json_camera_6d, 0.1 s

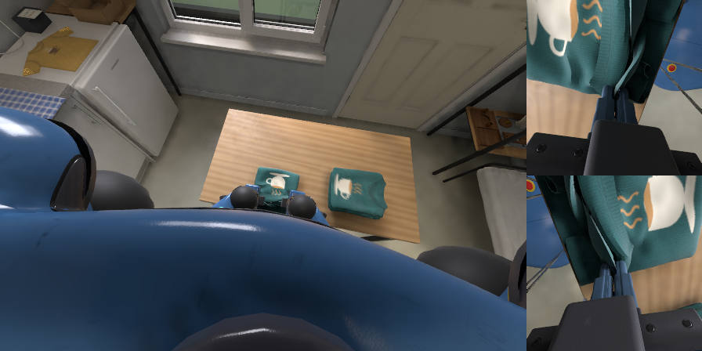R 110 110 748, 1 9 100, 20 -98 8, 7. L -32 92 757, 10 11 99, -17 98 -9, 7. Base. Camera 1620, 0 -36 -93
{"right": {"position": [0.110, 0.110, 0.748], "rotation": [-0.980, -0.195, 0.030, 0.197, -0.977, 0.084], "gripper": 0.007}, "left": {"position": [-0.032, 0.092, 0.757], "rotation": [0.980, 0.160, -0.118, -0.171, 0.981, -0.093], "gripper": 0.007}, "base": [0.000, 0.000, 0.000]}

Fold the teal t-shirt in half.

{"right": {"position": [0.111, 0.110, 0.748], "rotation": [-0.980, -0.198, 0.023, 0.199, -0.976, 0.086], "gripper": 0.014}, "left": {"position": [-0.032, 0.092, 0.757], "rotation": [0.980, 0.160, -0.116, -0.171, 0.981, -0.093], "gripper": 0.014}, "base": [0.000, 0.000, 0.000]}
